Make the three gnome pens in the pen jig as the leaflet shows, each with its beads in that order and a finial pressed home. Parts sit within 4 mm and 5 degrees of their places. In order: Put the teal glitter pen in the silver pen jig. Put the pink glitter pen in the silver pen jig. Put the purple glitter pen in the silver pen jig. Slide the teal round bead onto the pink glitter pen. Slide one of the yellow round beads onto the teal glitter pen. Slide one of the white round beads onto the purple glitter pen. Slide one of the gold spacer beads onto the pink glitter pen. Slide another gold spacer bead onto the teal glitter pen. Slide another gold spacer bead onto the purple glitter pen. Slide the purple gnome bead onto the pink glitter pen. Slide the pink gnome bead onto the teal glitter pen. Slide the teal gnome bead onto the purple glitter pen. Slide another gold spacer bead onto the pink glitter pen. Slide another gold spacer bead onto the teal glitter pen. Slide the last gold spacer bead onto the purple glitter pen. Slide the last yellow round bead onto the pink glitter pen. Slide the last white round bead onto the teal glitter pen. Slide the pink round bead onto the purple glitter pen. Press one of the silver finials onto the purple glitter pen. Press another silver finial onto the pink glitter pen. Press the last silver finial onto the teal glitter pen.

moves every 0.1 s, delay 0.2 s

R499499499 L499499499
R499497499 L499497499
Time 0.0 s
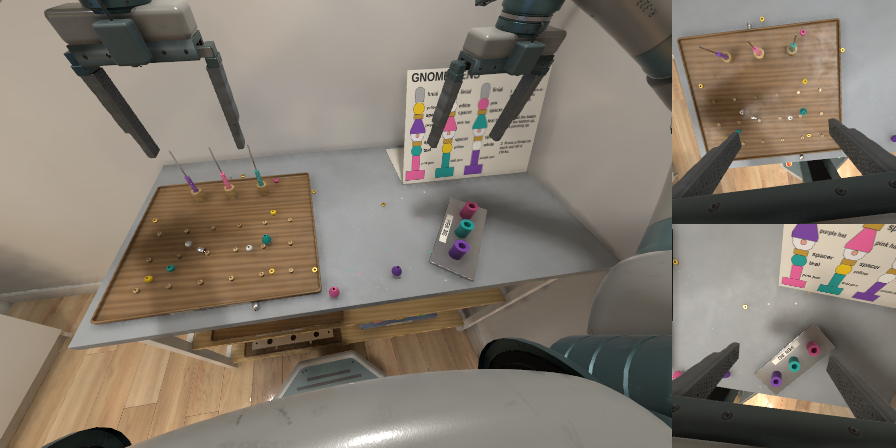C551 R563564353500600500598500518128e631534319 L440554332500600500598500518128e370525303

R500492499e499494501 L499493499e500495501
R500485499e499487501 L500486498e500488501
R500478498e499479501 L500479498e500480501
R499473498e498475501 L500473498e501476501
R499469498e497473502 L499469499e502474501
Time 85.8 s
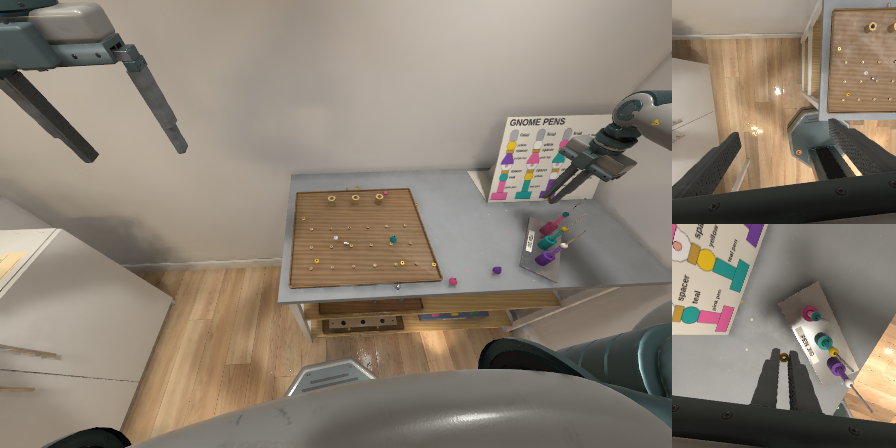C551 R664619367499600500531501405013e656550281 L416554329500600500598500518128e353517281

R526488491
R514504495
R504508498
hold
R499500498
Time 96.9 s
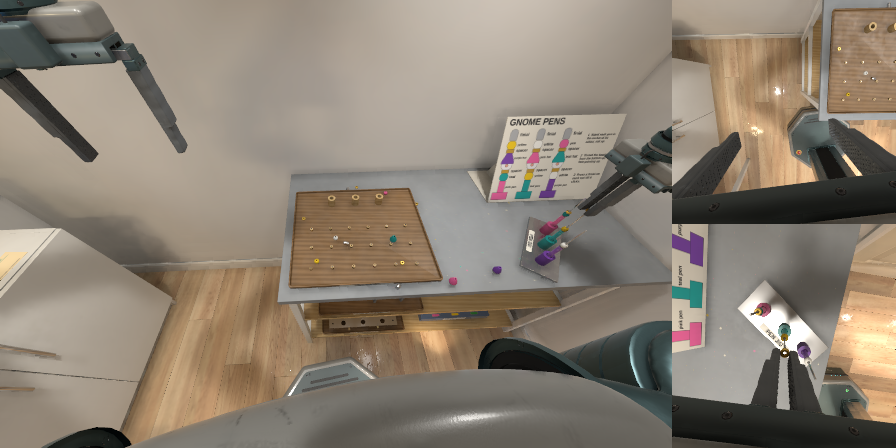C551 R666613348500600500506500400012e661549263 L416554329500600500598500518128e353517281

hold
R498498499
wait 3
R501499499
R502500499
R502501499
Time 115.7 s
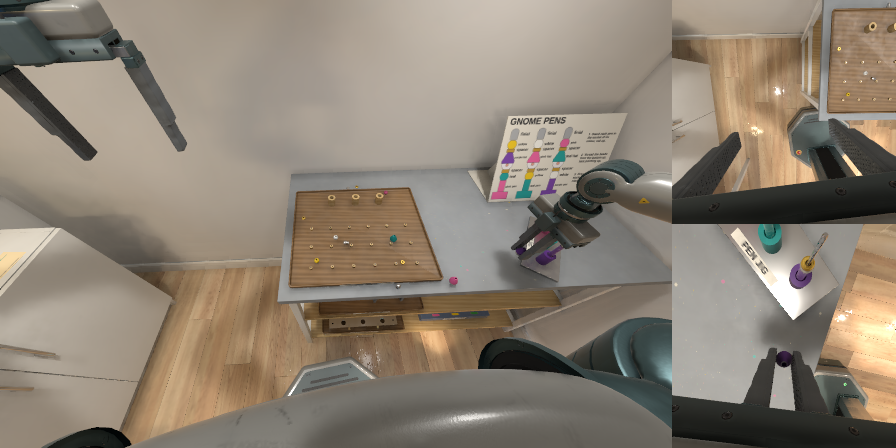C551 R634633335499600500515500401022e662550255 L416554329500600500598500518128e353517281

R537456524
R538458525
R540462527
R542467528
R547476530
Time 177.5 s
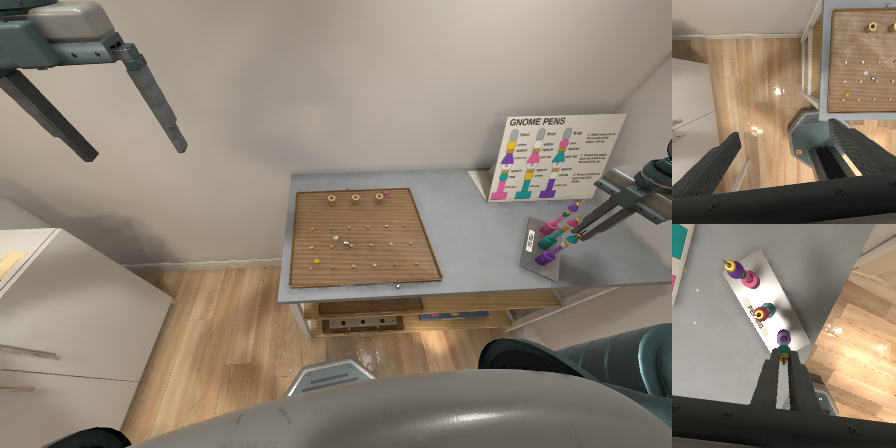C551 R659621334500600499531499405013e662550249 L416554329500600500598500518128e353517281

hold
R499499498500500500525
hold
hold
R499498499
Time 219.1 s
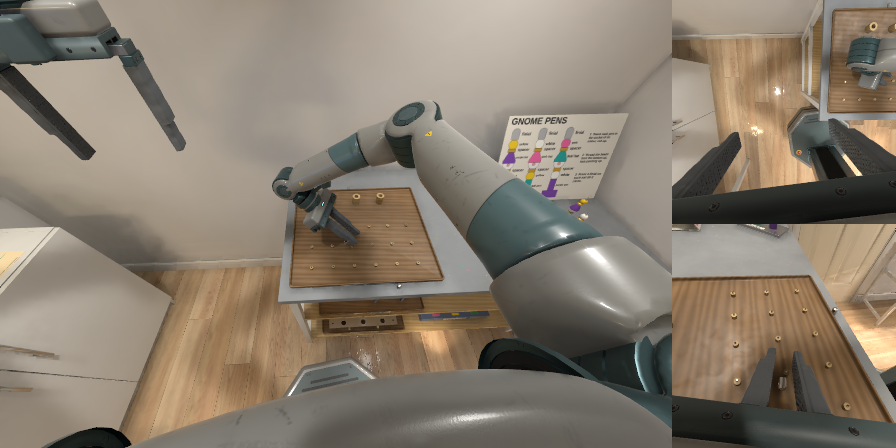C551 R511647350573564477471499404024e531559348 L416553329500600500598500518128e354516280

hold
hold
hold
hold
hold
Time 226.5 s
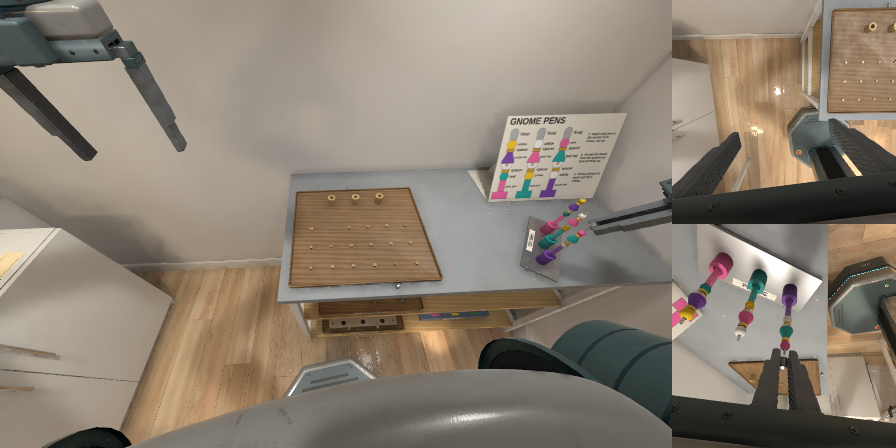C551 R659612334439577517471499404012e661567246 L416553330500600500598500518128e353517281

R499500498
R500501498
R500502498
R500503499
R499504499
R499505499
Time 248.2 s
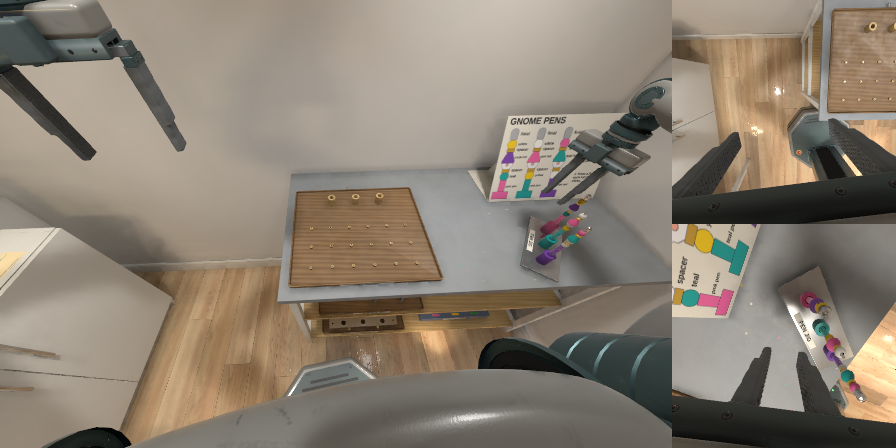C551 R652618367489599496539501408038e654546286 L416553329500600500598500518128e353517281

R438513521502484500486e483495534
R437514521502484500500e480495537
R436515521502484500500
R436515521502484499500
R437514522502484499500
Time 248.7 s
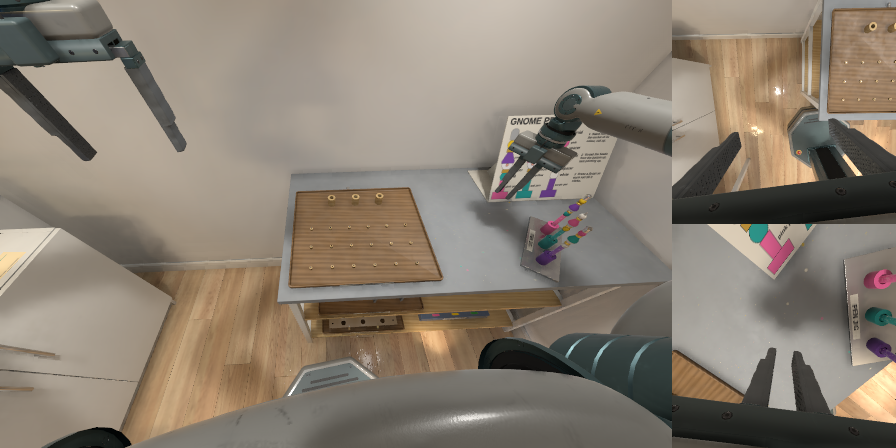C551 R620626378491600495563502422024e647544300 L416553329500600500598500518128e353517281

R437513522502484500500
R438513522501484500500
R438514521501484499500e462502542
R438514521502484499500e459502542
R437513521502484499500e458503538
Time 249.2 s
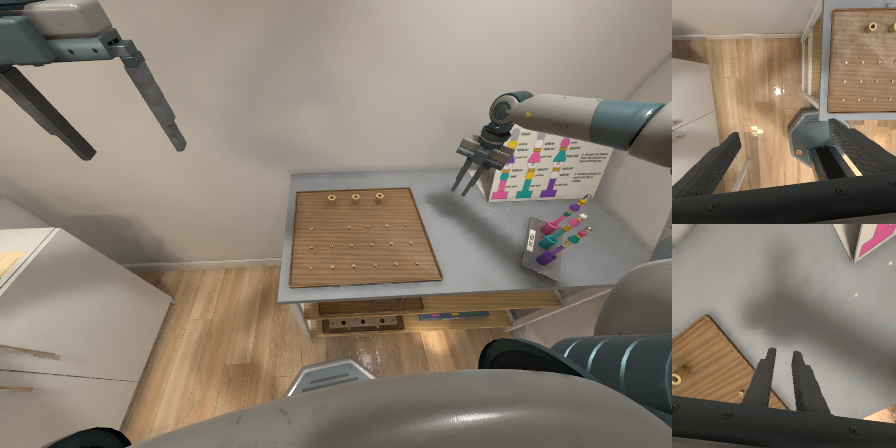C551 R595632388494600495579502439024e633544318 L416553329500600500598500518128e353517281

R437512522502484500500e454504538
R436513521502484500500e451507537
R436513521502484499500
R436514520502484499500
R437513520502484499500
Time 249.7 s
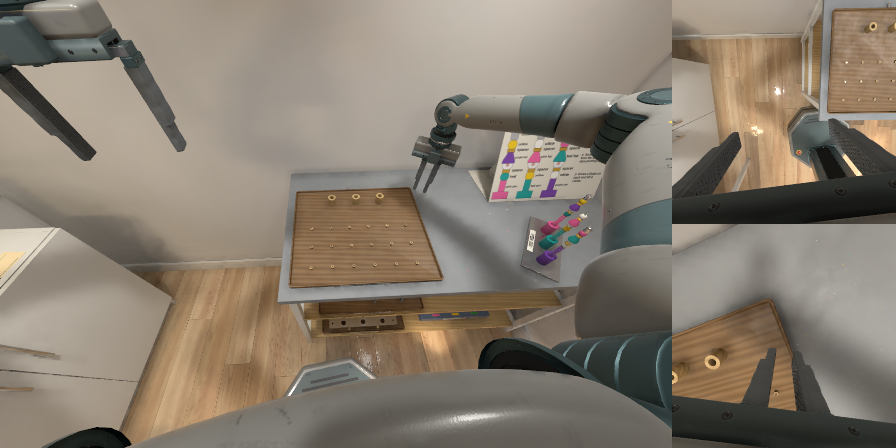C551 R567639398496600496592502461024e613546335 L416553329500600500598500518128e353517280

R437513520502484500500
R437514520502484500500
R437514520503484499500
R437514520503484499500
R438514521503484499500
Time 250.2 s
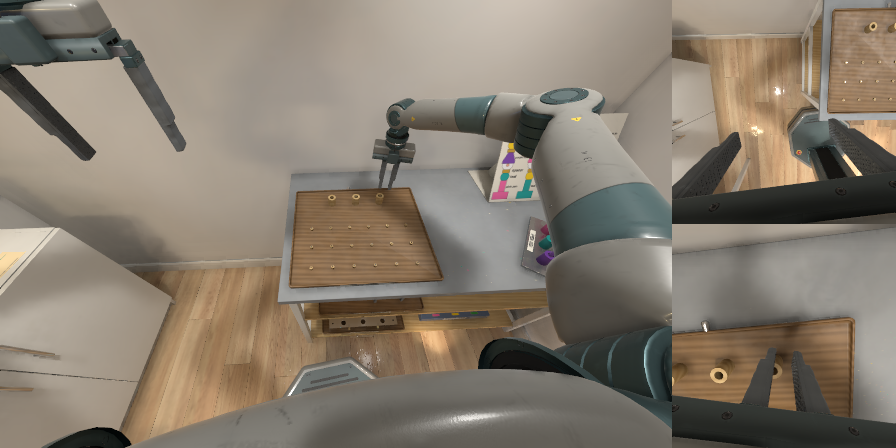C551 R538646408498600497599501485024e587552346 L416553329500600500598500518128e353517280

R441513520502485499500
R452509516502488499500
R467505512502491500500
R484502506
hold
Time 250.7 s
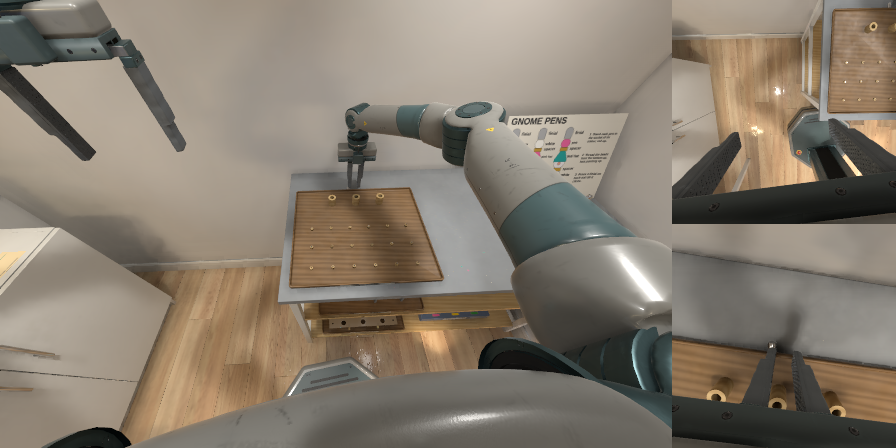C551 R512651417500600499600500508024e559560350 L416553329500600500598500518128e354517280

R501499500
hold
hold
hold
hold
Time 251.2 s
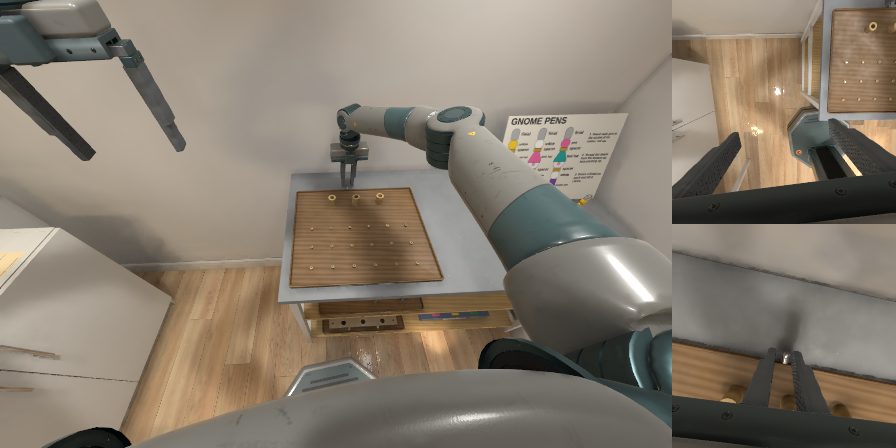C551 R509652418500600500599500511024e557561351 L416553329500600500598500518128e353517280

R502499498
R503499498
hold
R502499499
hold
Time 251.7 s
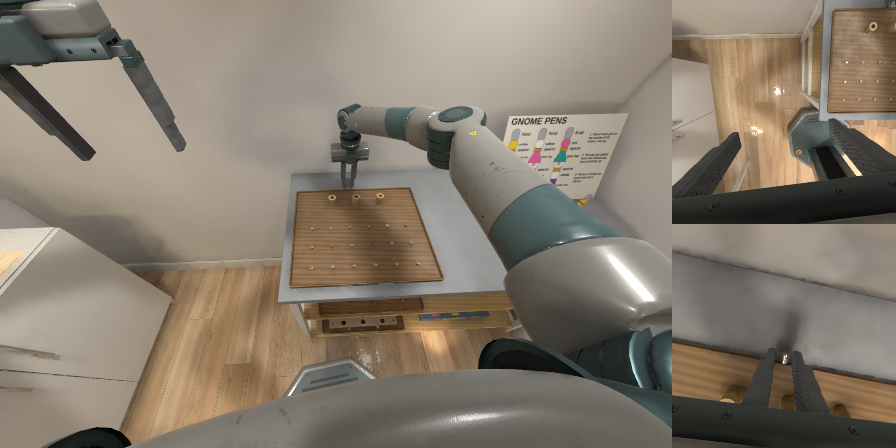C551 R510652418500600500599500511024e558561351 L416553329500600500598500518128e354517280

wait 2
R501504499
R502510499500501500500
R502514499
R502513500
R501508500
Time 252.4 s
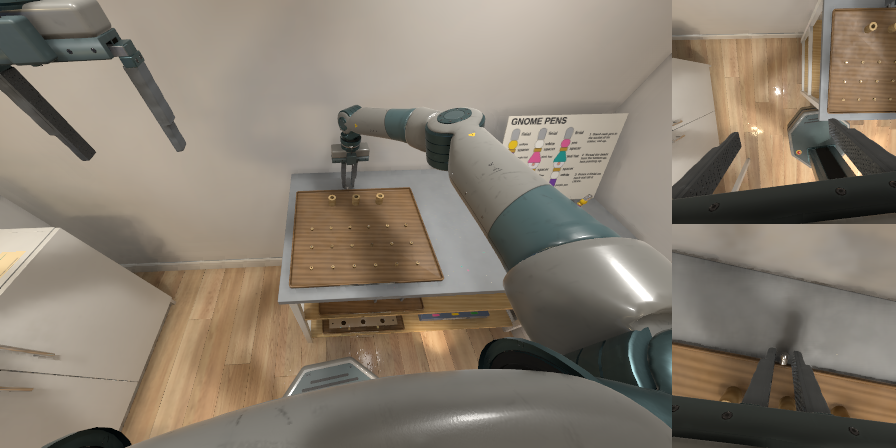C551 R510654418500600500600500510024e557563350 L416553329500600500598500518128e354517280

hold
hold
R500499498500500500476
hold
hold
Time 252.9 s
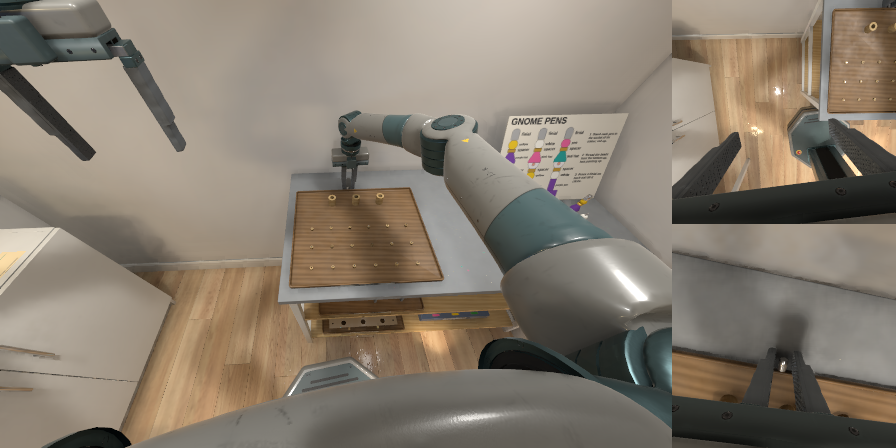C551 R510658419500600500600500510023e556565350 L416553329500600500598500518128e354517280

R501499498
R501498498
R501493498
R501487498
R501482498
R501482498
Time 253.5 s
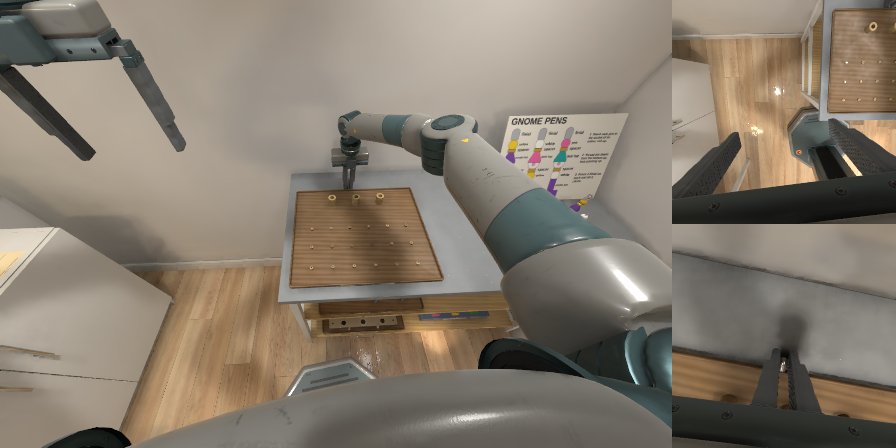C551 R510657418500600500600500510012e556563350 L416553329500600500598500518128e354517280

R501487498
hold
hold
hold
hold
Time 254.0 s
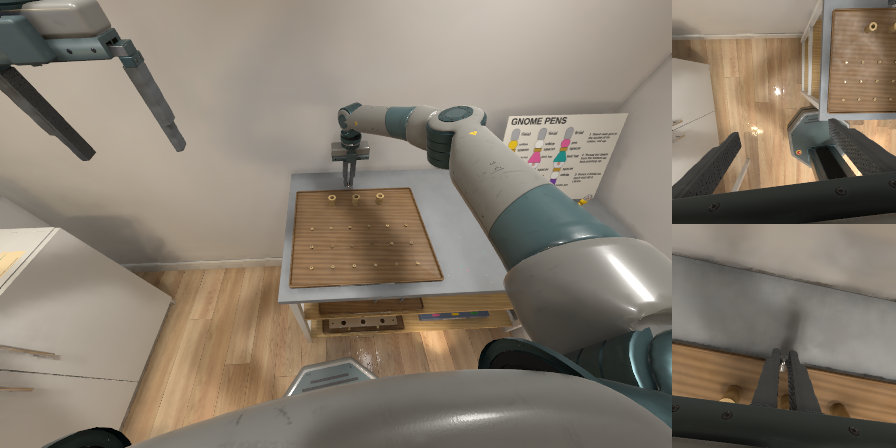C551 R510651418500600500600500510012e558561351 L416553329500600500598500518128e354517280

R508497498504504498500e507491500
R517495497509509495500e519484501
R528491497514514492500
R534490495518518491500
R538489494520520490500
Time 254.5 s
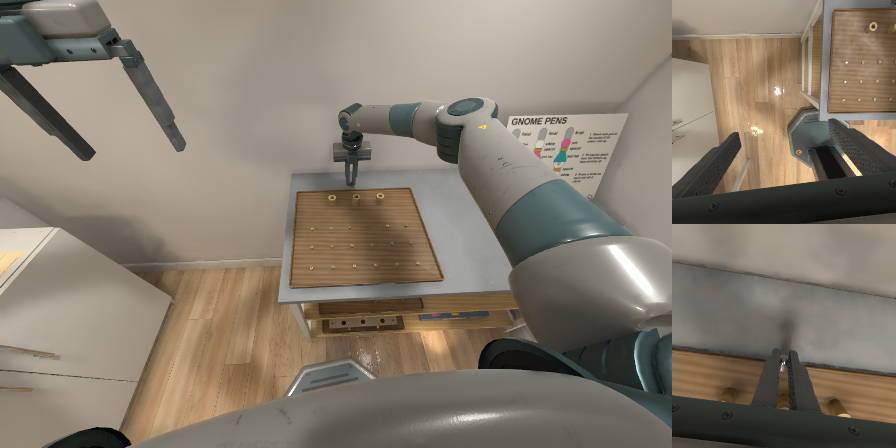C551 R515650418506599509600494500012e565555351 L416553329500600500598500518128e354517280

R540489493521522489500
R540489493521522488500
R541490493521522488500
R541492492522522488500e502502500
R542494492522522488500e502511500
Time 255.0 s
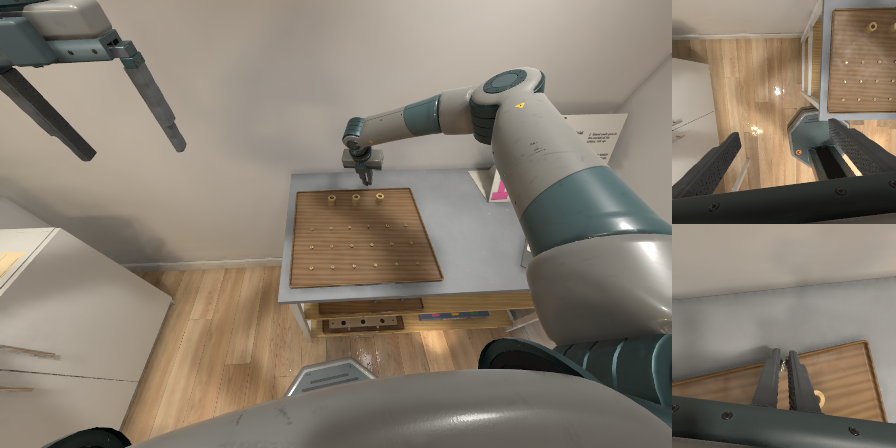C551 R533646416530589535592483464012e574544349 L416553329500600500598500518128e353517280

R542497491522522488500e499520501
R541498491522522488500e497528500
R541501490522523488500e493532501
R541504489522523488500
R540507488522522488500
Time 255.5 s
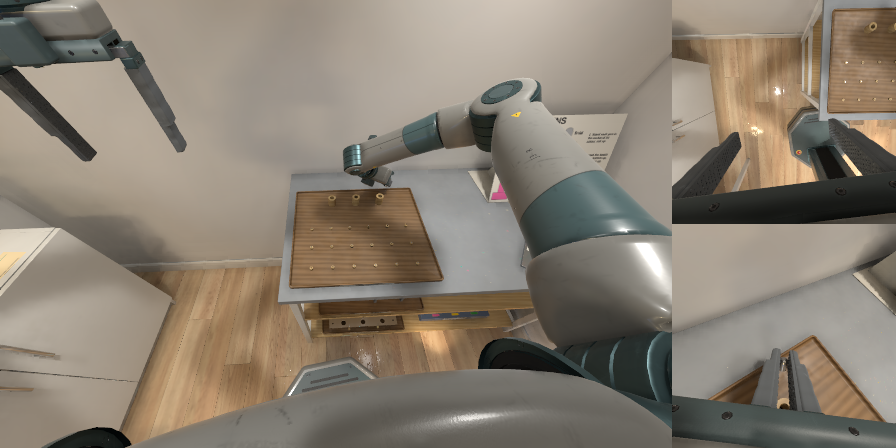C551 R551645412559567546570486430012e575552349 L416553329500600500598500518128e353517280

R537509488521521488500
R527512490515515491500
R517514493509509494500
R507510496
R503505498
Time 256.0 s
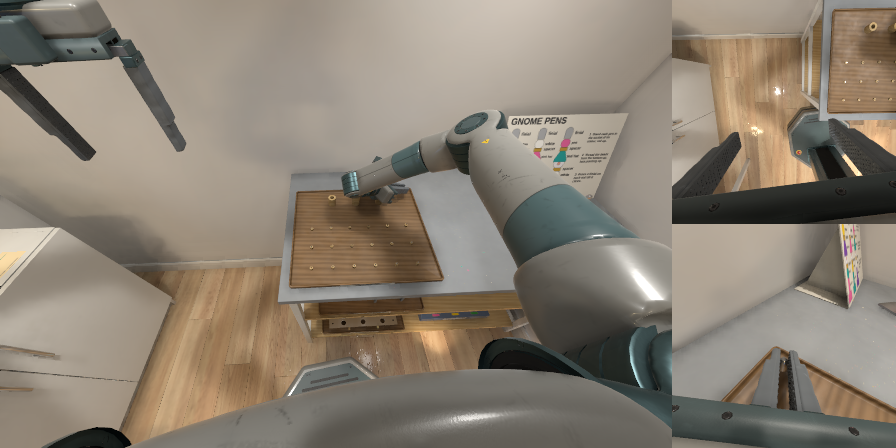C551 R566649408580544541546499411012e569565349 L416553329500600500598500518128e354517280

R501500499
hold
hold
R501502499
R501505499
R500505499
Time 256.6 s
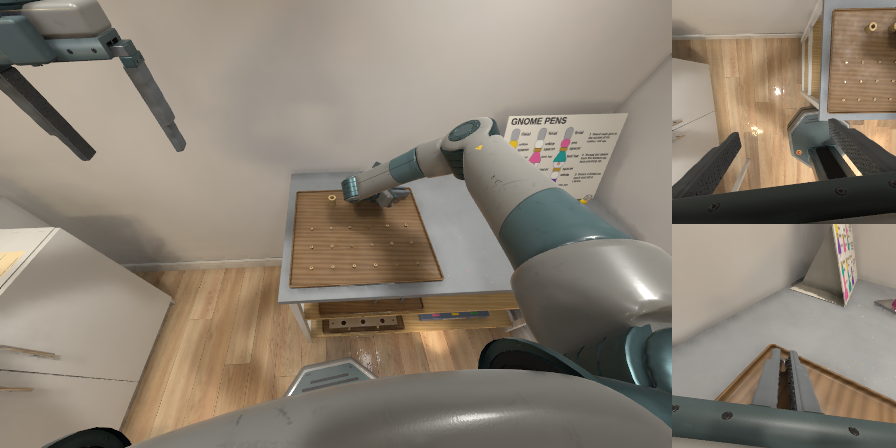C551 R566651407581543541545499411012e569566349 L416553329500600500598500518128e354517280

R500503499501500500516
R500500499
hold
hold
R501498499
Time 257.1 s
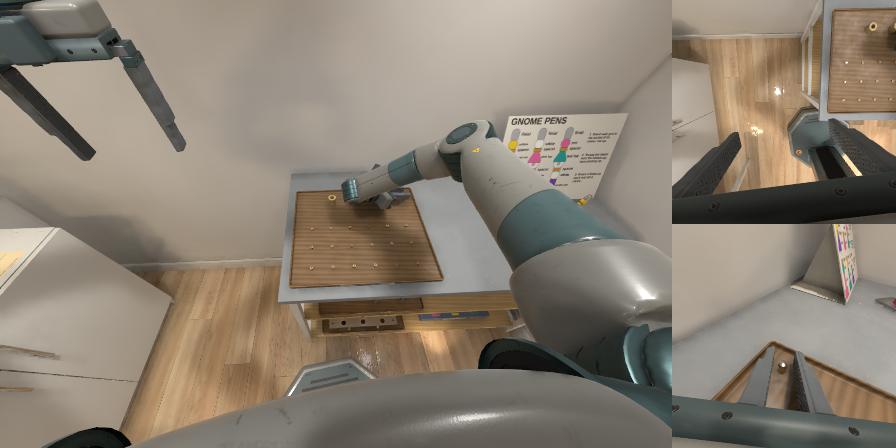C551 R566653407581542541545500411028e568568349 L416553329500600500598500518128e354517280

R501492499
R501485499
R501480499
R502480499
R502486499
R501493499
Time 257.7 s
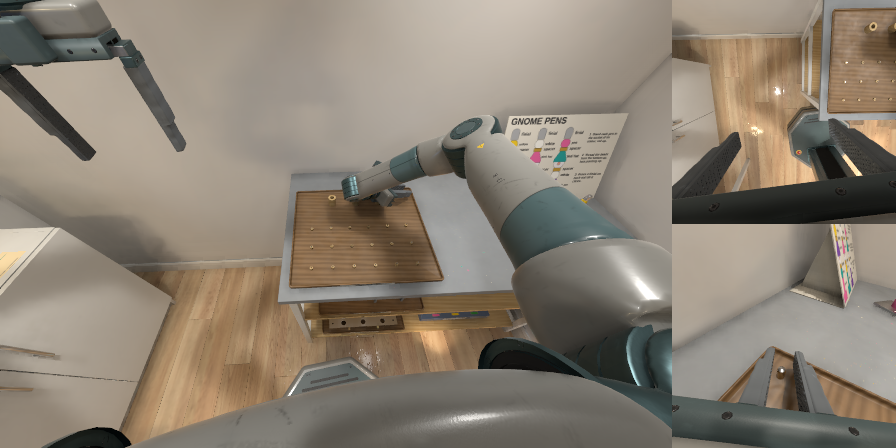C551 R566648407581542541545500411028e570563349 L416553329500600500598500518128e354517280

hold
hold
hold
R500500499497500505500
R500501499494500511500
R501503499490500520500
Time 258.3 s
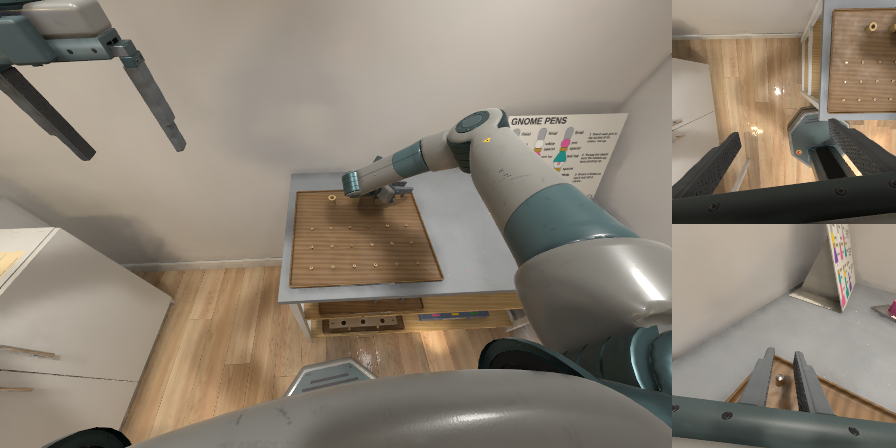C551 R567645407581542541545500411028e571562349 L416553329500600500598500518128e354517280

R501506498486500527496
R500506498484500531500
R498506498483499533500
R497505498483499534500
R497503498483499534500
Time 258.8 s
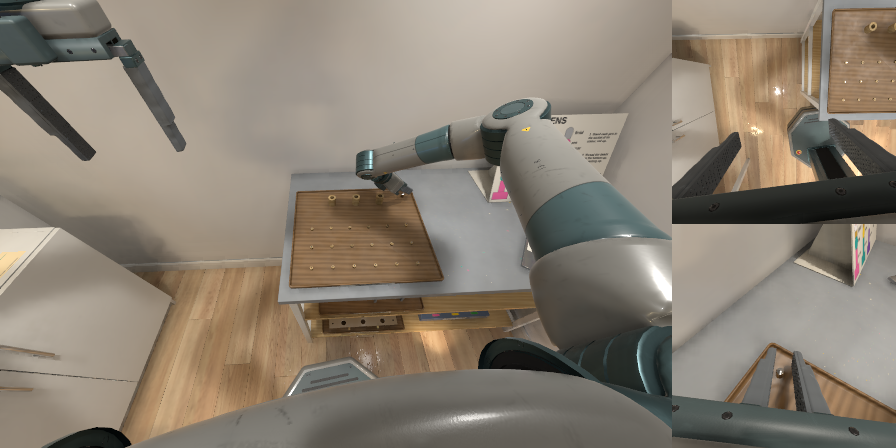C551 R566648407556578528546499411024e590555345 L416553329500600500598500518128e353517280

R496502497483499534500
R496500498484499532500
R496499498487499527500
R496499498490499520500
R498499499495500511500
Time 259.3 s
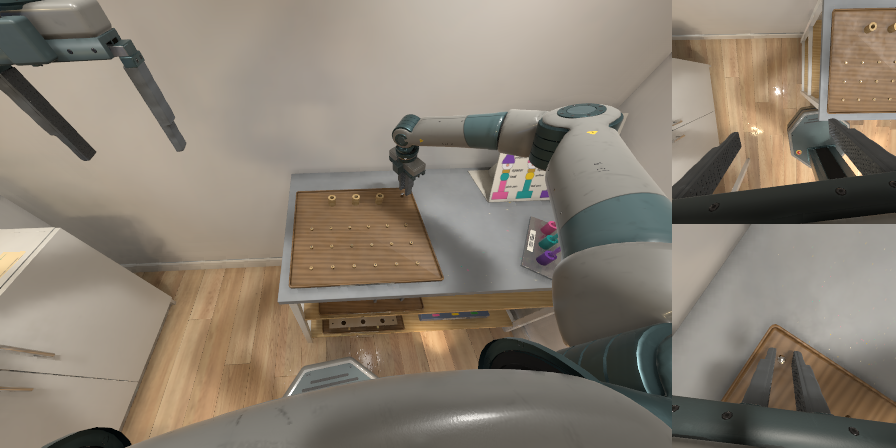C551 R564649406514599507547499412024e607556338 L416553329500600500598500518128e353517280

R499499499498500505500
hold
R500499498
hold
R500500498
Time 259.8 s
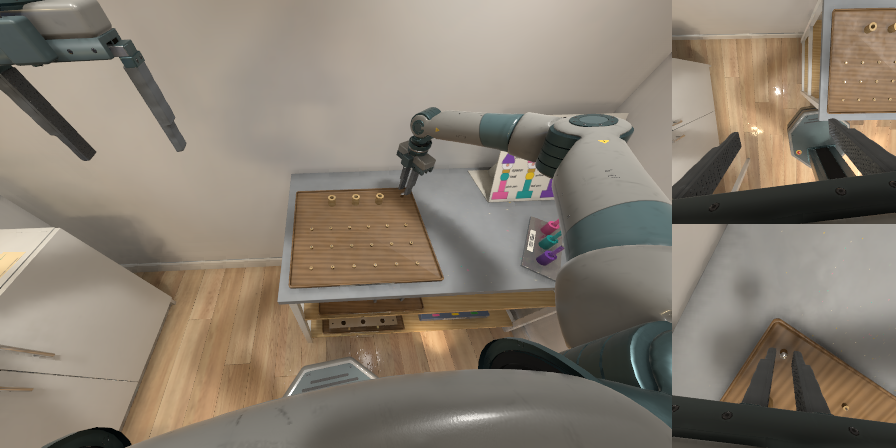C551 R564649406500600500548500412024e608558337 L416553329500600500598500518128e353517280

R499506498
R498513498
R499517498
R500516498
R500510498
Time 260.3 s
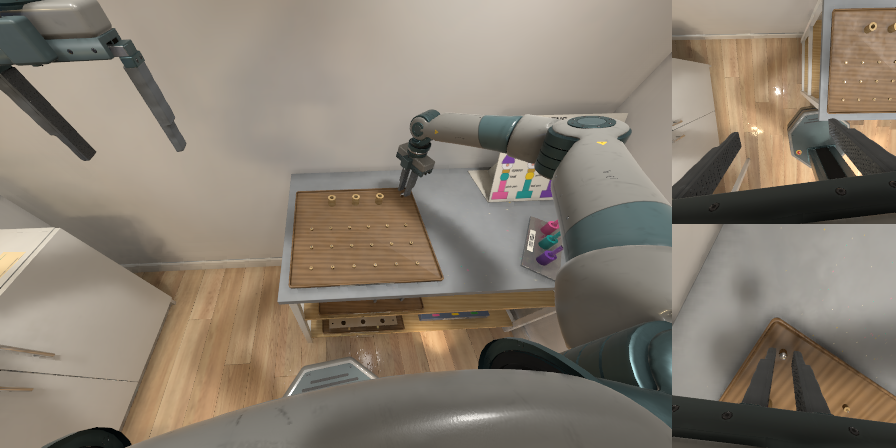C551 R563652406500600500548500412024e608560337 L416553329500600500598500518128e353517280

R500504499500500500500
hold
R500499499500500500476
hold
hold
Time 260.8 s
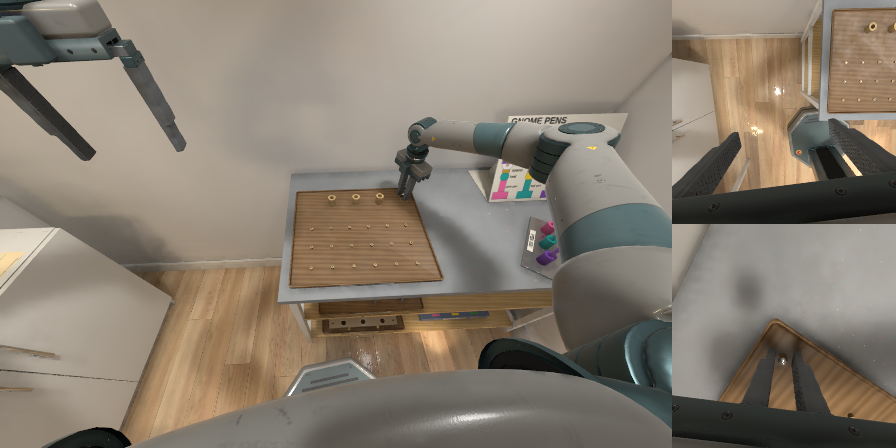C551 R563656406500600500548500412024e607561337 L416553329500600500598500518128e353517280

hold
R500498499
R500493499
R500488499
R500483499
R500483499
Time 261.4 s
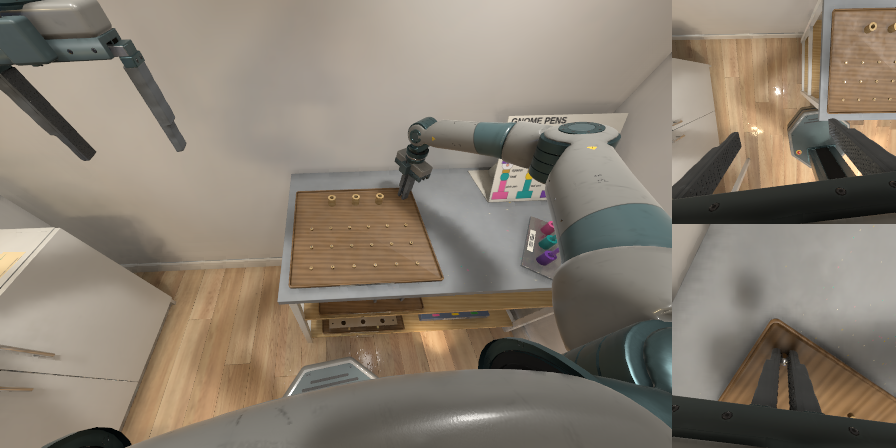C551 R563655406500600500548500412012e608560337 L416553329500600500598500518128e353517280

R500488499
R501494499
hold
hold
hold
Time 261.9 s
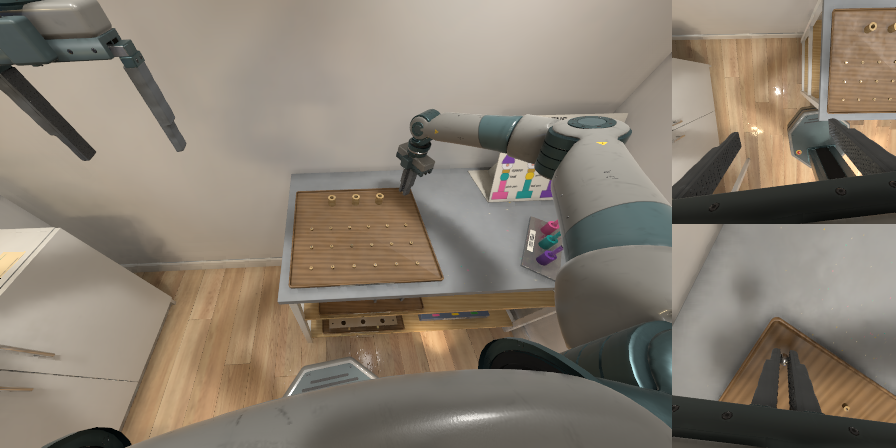C551 R563650406500600500548500412012e608558337 L416553329500600500598500518128e353517280

hold
hold
R499499499
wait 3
R507496494
R516493489500501500500
R532486482500502500500
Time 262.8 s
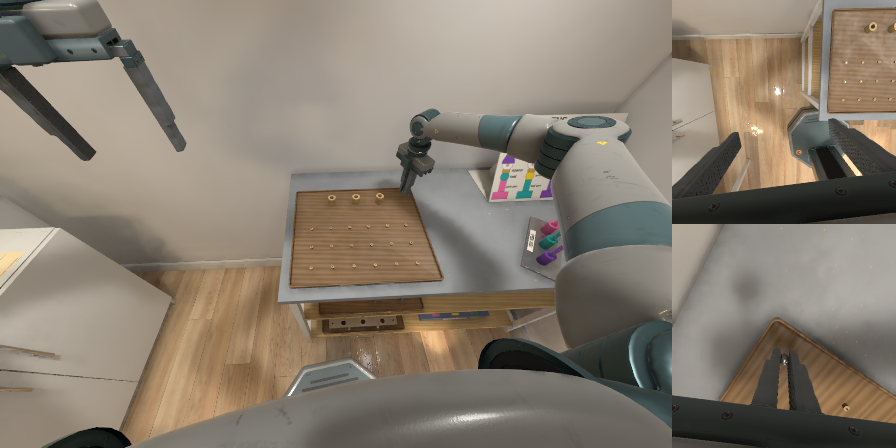C551 R564650405500600500548500412012e609558337 L416553329500600500598500518128e353517280

R544480476500503500500
R552477471500504500500e543485469
R554477468499504500500
R554477467499504500500
R554478467499504500500
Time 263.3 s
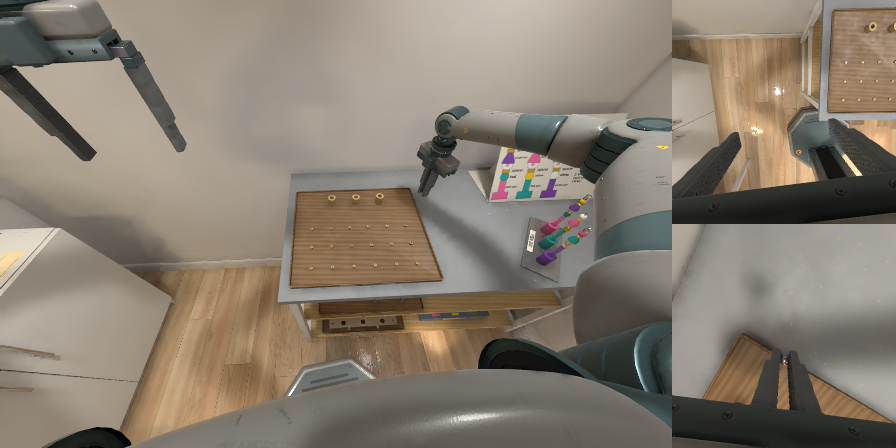C551 R585642394500600501543501410012e626554324 L416554329500600500598500518128e353517280

R554478467499504500500
R555478467499504500500
R556478467499504500500
R556477468500504500500
R555477469500504500500
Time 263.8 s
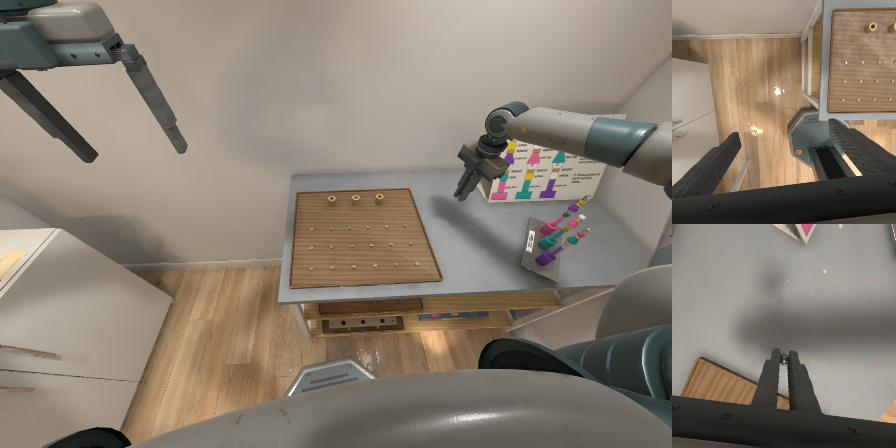C551 R610633379500600500537500407012e644550305 L416554329500600500598500518128e353517280

R555477470499504500500
R555476470499504499500
R555476470499504499500
R555476469500504499500
R555476469500504500500
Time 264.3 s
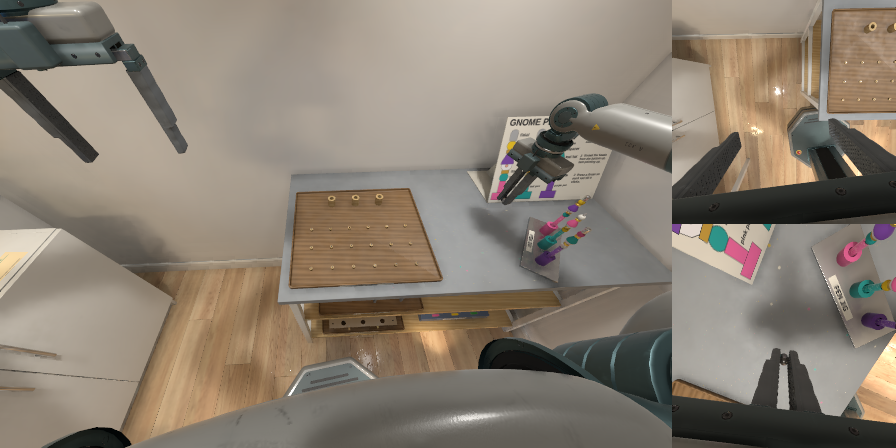C551 R633623367500600500532500405012e654549285 L416554329500600500598500518128e353517281

R554476468500504500500
R553477468500504499500e509505469
R552478469499504499500e507505473
R549481472499504499500e505505478
R536491479e503503486
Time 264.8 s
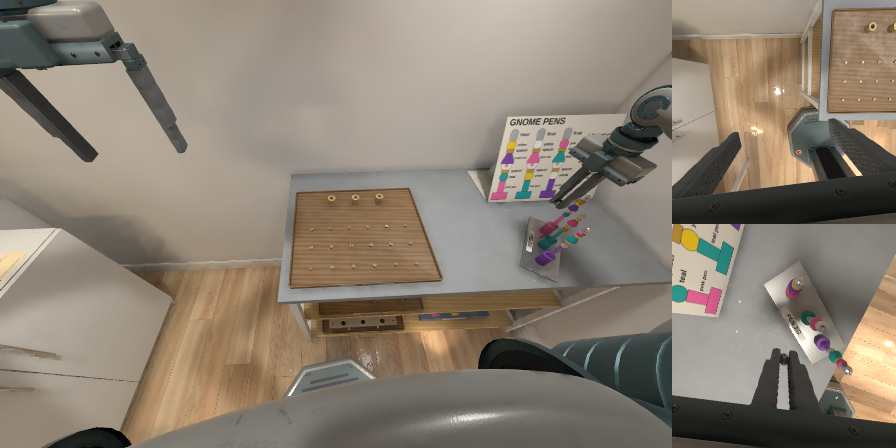C551 R660611352500600500525500403012e660550268 L416553329500600500598500518128e353517281

R522501487500502499500e502502492
R509504494e501501497
Re500500500
hold
hold
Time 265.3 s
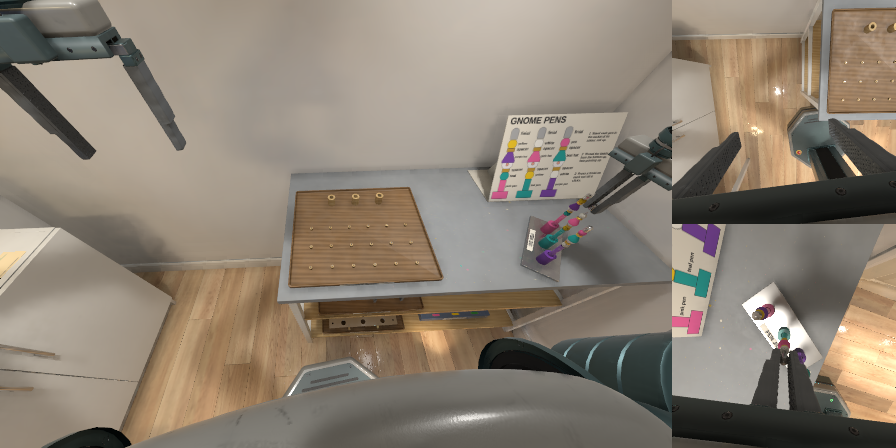C551 R668611348500600500523500403012e661550263 L416553329500600500598500518128e353517281

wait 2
R499500499
R499502498
R499503498
R499504498
R500505499
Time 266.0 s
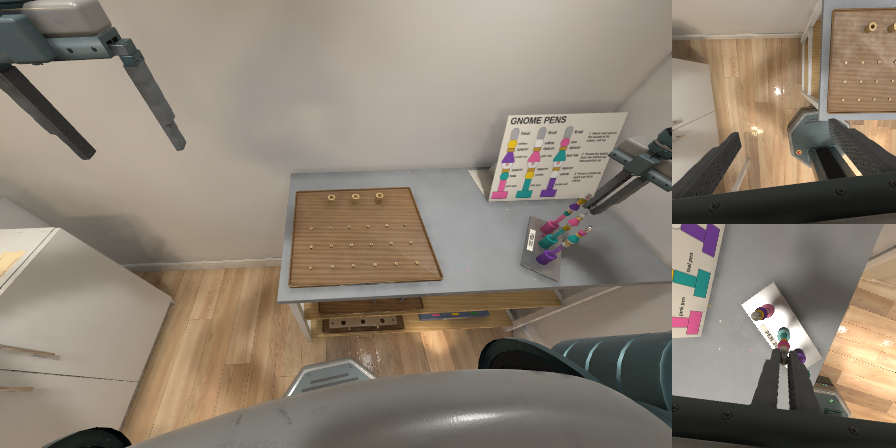C551 R668612348500600500523500403012e661550263 L416553329500600500598500518128e353517281

R500506499
R500506499
R499506499
R499504499
R499503499
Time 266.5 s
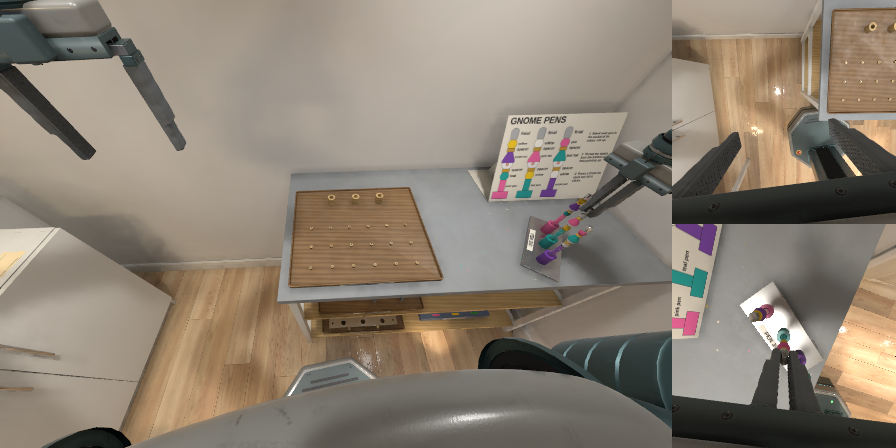C551 R668615348500600500523500403012e661550263 L416553329500600500598500518128e353517281

hold
hold
R499498499
R499494499
R499490499
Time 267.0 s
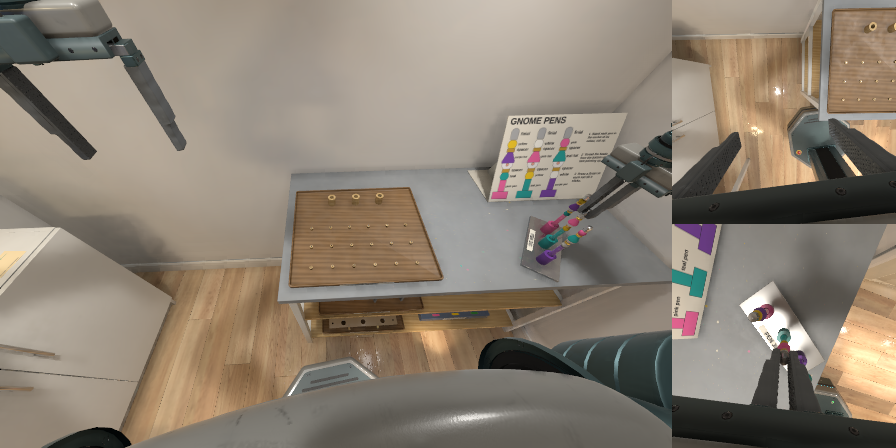C551 R668616348500600500523500403012e661550263 L416553330500600500598500518128e353517281

R499487499
hold
R499494498
hold
hold
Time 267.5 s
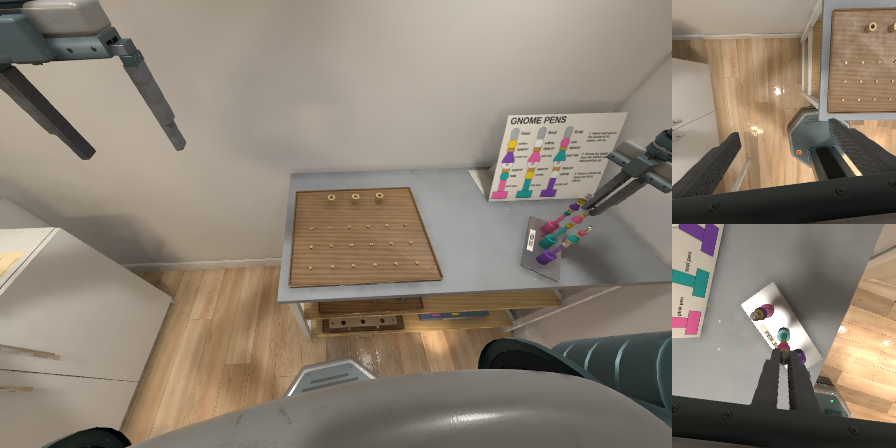C551 R668612348500600500523500403012e661550263 L416553329500600500598500518128e353517281

R499501499
R499504499
R499506499
R499506499
R499504499
R499501499500500500526
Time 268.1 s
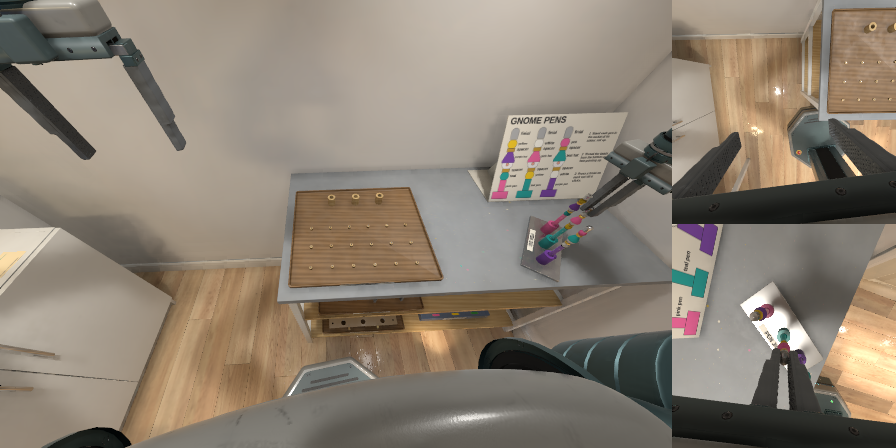C551 R668614348500600500523500403012e661550263 L416553329500600500598500518128e353517281

hold
hold
hold
R499498498
R499493498
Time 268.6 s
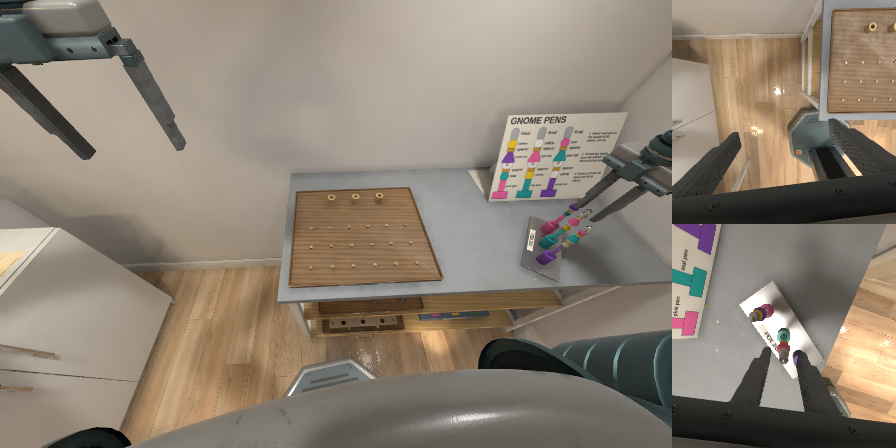C551 R668615348500600500523500403038e661550263 L416553329500600500598500518128e353517281

R499485498
R495472496
R490463491500500500522
R482460485e501503493 Le500500501
R476464479
R477473481
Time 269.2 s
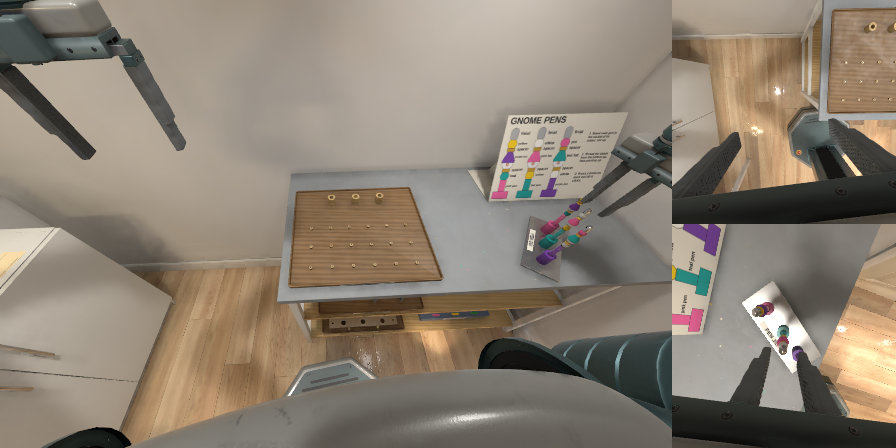C551 R665604345500600500523500403060e661550261 L416553329500600500598500518128e353517281

R482482485
R490491492
hold
hold
hold
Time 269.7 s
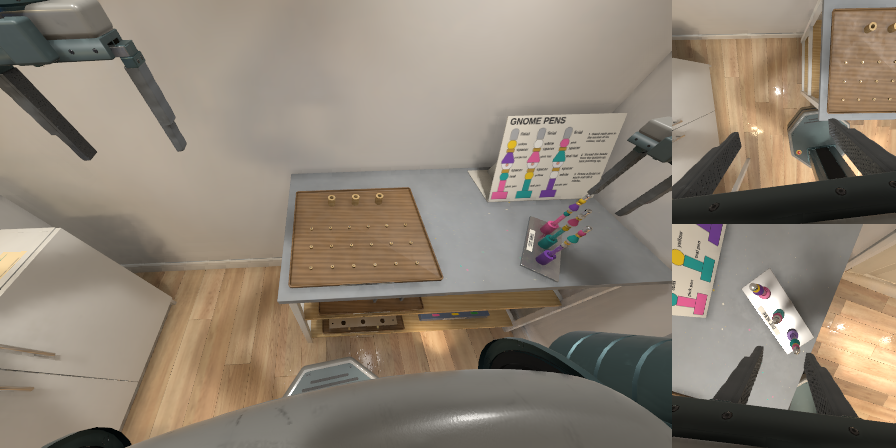C551 R659597341501600500523500403060e662552258 L416553329500600500598500518128e353517281

hold
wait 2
R498499499
hold
hold
R499498498
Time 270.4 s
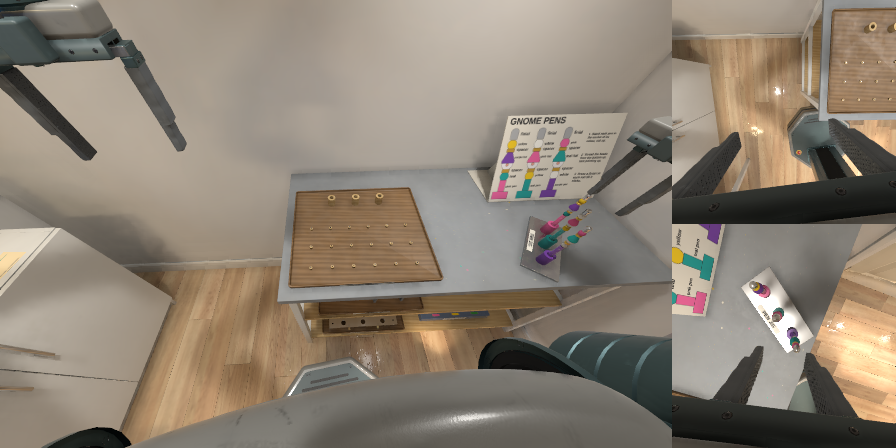C551 R658597340500600500523500403060e661552258 L416553329500600500598500518128e353517281

hold
hold
hold
hold
hold
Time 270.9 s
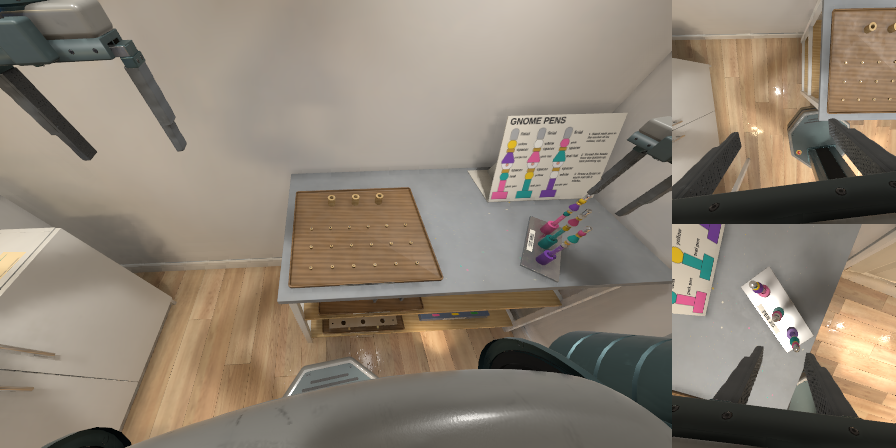C551 R658597340500600500523500403060e661552258 L416553329500600500598500518128e353517281

hold
hold
